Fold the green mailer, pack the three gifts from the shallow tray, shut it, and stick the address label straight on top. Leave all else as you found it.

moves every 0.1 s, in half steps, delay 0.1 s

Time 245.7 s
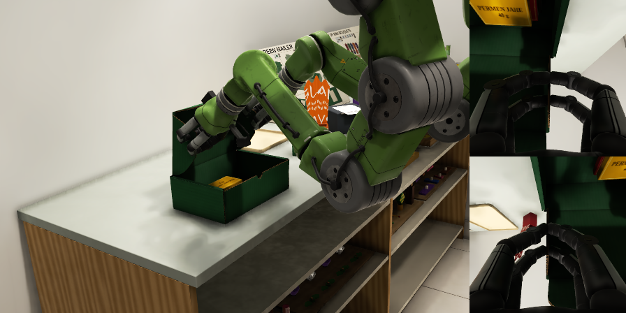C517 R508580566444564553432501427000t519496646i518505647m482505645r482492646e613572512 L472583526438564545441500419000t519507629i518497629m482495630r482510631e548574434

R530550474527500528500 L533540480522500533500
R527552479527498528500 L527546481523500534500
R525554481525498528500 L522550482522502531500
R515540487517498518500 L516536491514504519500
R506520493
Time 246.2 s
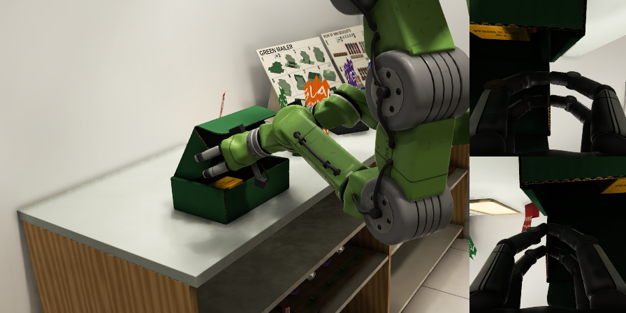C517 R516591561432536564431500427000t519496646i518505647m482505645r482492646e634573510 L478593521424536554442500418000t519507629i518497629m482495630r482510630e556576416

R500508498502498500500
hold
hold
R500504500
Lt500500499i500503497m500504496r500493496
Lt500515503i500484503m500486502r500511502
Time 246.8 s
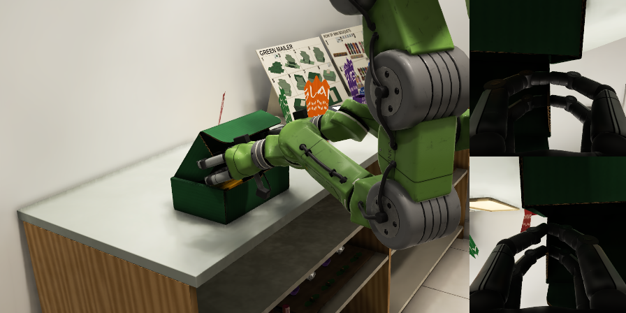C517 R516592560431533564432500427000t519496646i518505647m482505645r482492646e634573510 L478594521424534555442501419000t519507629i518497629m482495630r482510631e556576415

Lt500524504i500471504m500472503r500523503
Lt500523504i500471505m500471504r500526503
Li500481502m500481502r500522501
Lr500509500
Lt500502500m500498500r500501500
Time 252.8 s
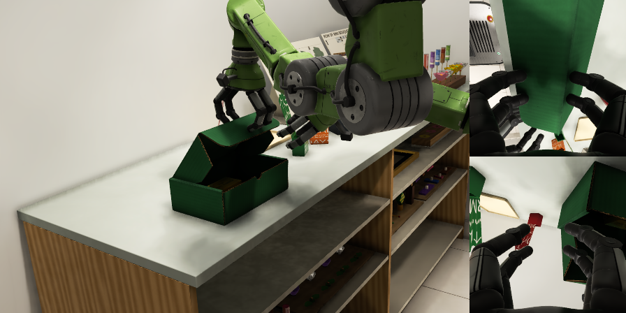C517 R530587570436559550459529413046t519469646i518531646m482531646r482469646e629567498 L499576542491599508423488562053t518534634i518466634m482466634r482535634e533541471

R457484550509454459500
R446482544511452459500 Lt501499499
R442482541510452461500
R441482538508450461500
R435484535508450461500 Lt500499500
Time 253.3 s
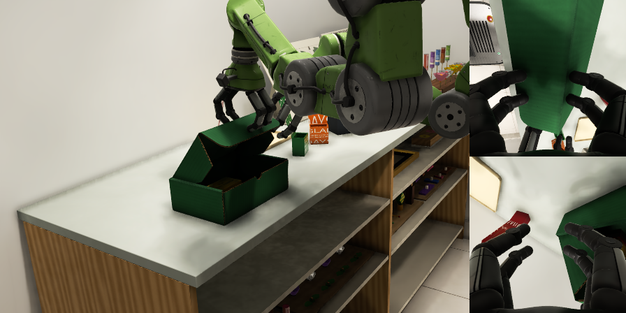C517 R517584582444577530510542410046t519469646i518531646m482531646r482469646e602566518 L499576542491599508423488562053t519534633i518466634m482465634r482534634e533541471

R423486533509452465500
R408488527509456469500
R397490521508460473500
R393496512507466479500
R394510506506470483500
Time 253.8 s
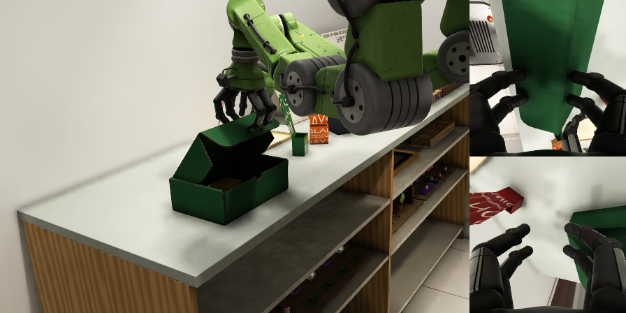C517 R494582590460590516556538426046t519469646i518531646m482531646r482469646e574552537 L499576542491599508423488562053t519534634i518466634m482465634r482534634e533541471

R400528501505474487500
R411548497503480488500
R435574488500488492500
R457594483497496495500e466494505
R472604480494498499500e475502503
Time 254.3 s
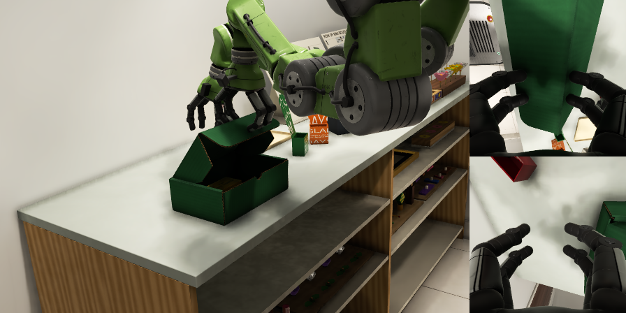C517 R472594590469595510572530438046t519469646i518531646m482531646r482469646e557544543 L499576542491599508423488562053t519534634i518466634m482465634r482534634e533541471

R479586483496500499500
R490552490
R497516495 Lt499500501
hold
hold
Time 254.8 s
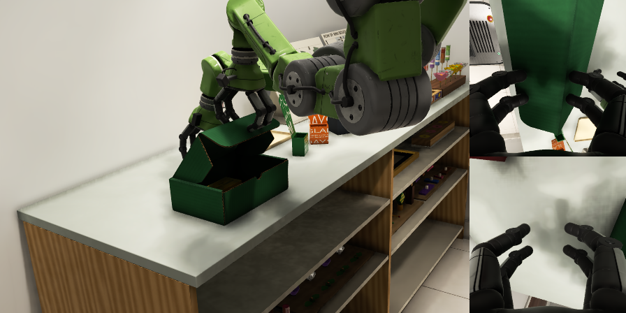C517 R468608587470595507573527437046t519469646i518531646m482531646r482469646e554545544 L499576542491599508423488562053t518534634i518466634m482465634r482534634e533541470

R502500498
R502500498
R514510491
R528522482 Lt501500499
R527522481 L498510498502502502500
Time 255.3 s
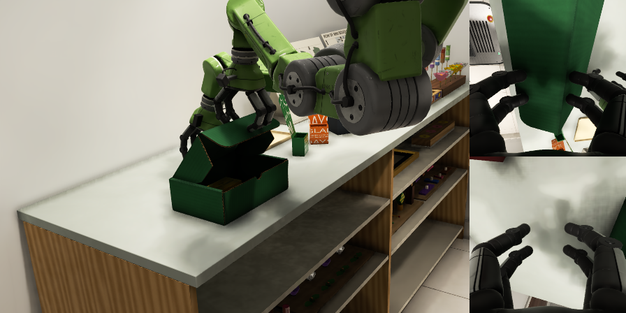C517 R470610586470595507573528437046t519469646i518531646m482531646r482469646e557548542 L499576542491599508423488562053t518534634i518466634m482465634r482534634e533541471

R512508490500502502500 L496526499505502505500
L498536498510500512500
L503536497516500520500
L506534493519500525500
L506536493521500527500e532552446
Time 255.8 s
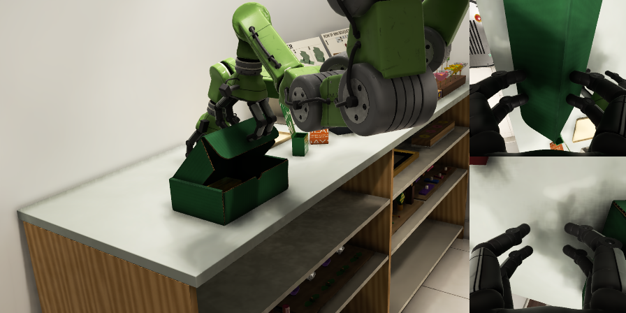C517 R472612585469595507572528436046t519469646i518531646m482531646r482469646e558550541 L498582542481597516425475561053t519535633i518465634m482465634r482535634e537552464

L506540491521500527500
L506544491521500525500
L506544489520500523500r500499499
Rm500501500 L506544489516500520500t500499501
L504532491511500515500
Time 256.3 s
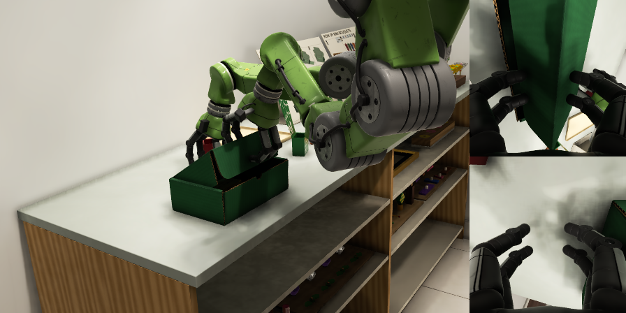C517 R472612585469595507572528436046t519469646i518531646m482531646r482469646e558550541 L499592540461586532433449554054t519535633i518465634m482465634r482535634e544563449

L503516495t499499501
Li500501500
Lm500502500
Lr500500501
L498504500492500490500
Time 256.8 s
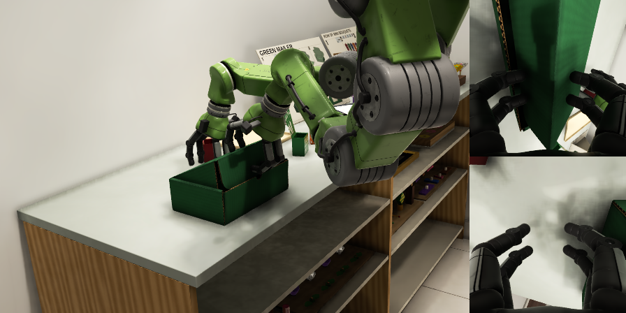C517 R472612585469595507572528436046t519469646i518531646m482531646r482469646e558550541 L500595540457583535435444552054t518535635i518465634m482465634r482534633e545565446

R502496500 L498504502482500480500t500498499i500502500
R498480508 L498502500479500473500
R496458518 L503502497479500473500t501498499
R498436518 L508504493482500478500
R508426512 L510508492487500483500m500502499
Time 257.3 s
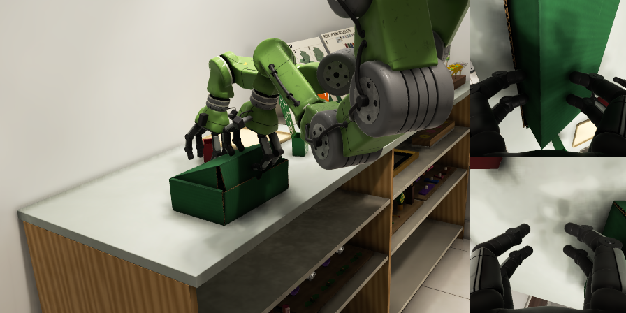C517 R471605588469595507572528436046t519469646i518531646m482531646r482469646e557547543 L500596539475594521427467560053t518534634i518466634m482466634r482535634e540559456

R520428504 L510510490489500485500i500499500m500500499
R530434502 L508508491488500487500i500499500m500499500
R538440502 L505506495488500487500r500498499
R543442501 L505508497489500485500
R547444498 L505508497489500485500
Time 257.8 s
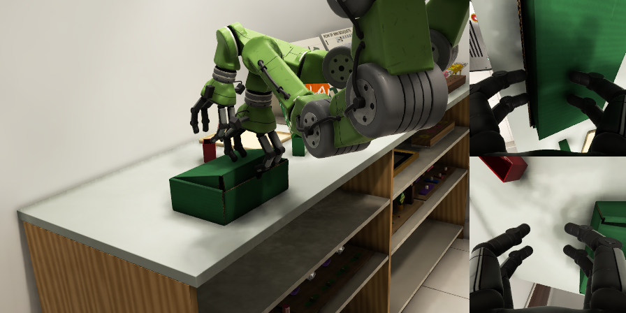C517 R479588589469595508572529436046t519469646i518531646m482531646r482469646e562545542 L502598538486598511424482562052t519534633i518466634m482466634r482535634e538556461

R550446494500500498500 L505508495490500488500t500499501r500498500
R559462490506500499500 L505508497490500488500
R568478486514500501500 L503508497492500488500
R573492485516500499500 L500508498492500490500r500501500
R574494487518500500500 L503508497492500490500
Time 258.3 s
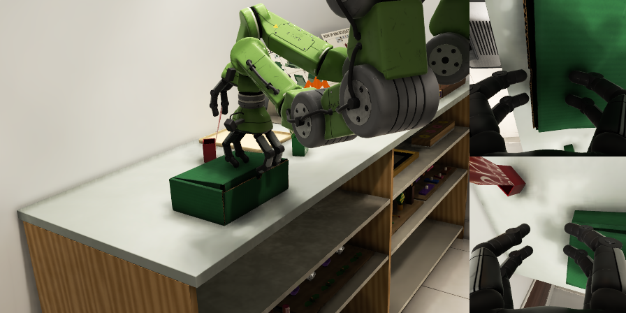C517 R494579587468593515571535439046t519469646i518531646m482531646r482469646e575549536 L503600537497600503423496563052t519534634i518466634m482466634r482533633e535553466

R572496487518500502500e566522457 L502508498492500490500
R571498484518502502500 L500508498494500491500t499500500
R550500486512502501500 L500506498495500493500
R522502492 L500504498498500498500
L500480498505500505500t500501501
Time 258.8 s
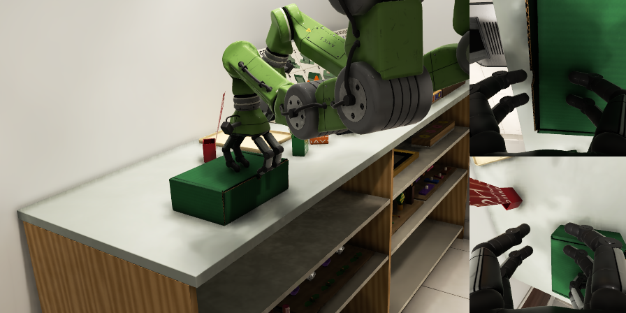C517 R508578584466590527570543443046t519469646i518531646m482531646r482469646e588553527 L503602537503600498423504563052t518533634i518466634m482466634r482534633e532551469

R502500500 L498454500512500513500r500500501
R513500497503502503500 L482438498515500517500t501501500
R528500492509502508500 L460440496515500517500
R545500489514504513500 L432454494511500515500
R555500489517506518500 L408468493508500512500
